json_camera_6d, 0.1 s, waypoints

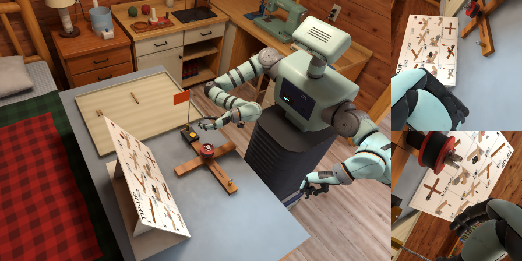R 33 -39 1090, -87 -14 47, -46 54 -70, 40, tips 13 13 104, 20 65 106, 5 65 105. L 350 206 810, -17 87 47, 95 27 -17, 0, tips 18 -37 68, 15 -40 105, 5 -37 63. Base. Camera 913, 7 -67 -74
{"right": {"position": [0.033, -0.039, 1.090], "rotation": [0.154, 0.828, 0.539, -0.463, 0.542, -0.701], "gripper": 0.040, "thumb": [0.013, 0.013, 0.104], "index": [0.020, 0.065, 0.106], "middle": [0.005, 0.065, 0.105]}, "left": {"position": [0.350, 0.206, 0.810], "rotation": [0.272, -0.415, 0.868, 0.947, 0.275, -0.165], "gripper": 0.000, "thumb": [0.018, -0.037, 0.068], "index": [0.015, -0.040, 0.105], "middle": [0.005, -0.037, 0.063]}, "base": [0.000, 0.000, 0.000]}

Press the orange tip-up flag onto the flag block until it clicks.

{"done": true}
